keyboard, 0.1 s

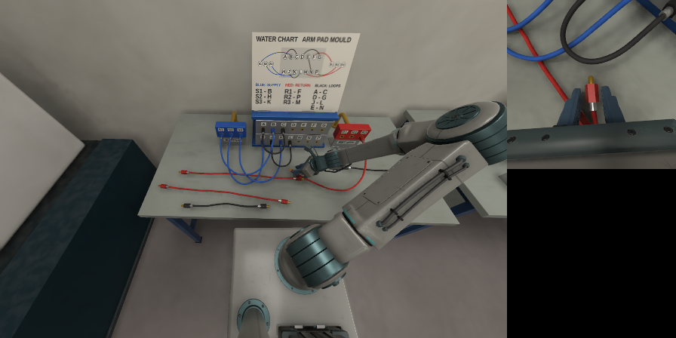R 215 700 484, -46 82 35, 61 0 80, 27. Base. Head 0 55. Camera 1538, 0 82 57, 100 0 0

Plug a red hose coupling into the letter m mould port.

> a1 f6 w1
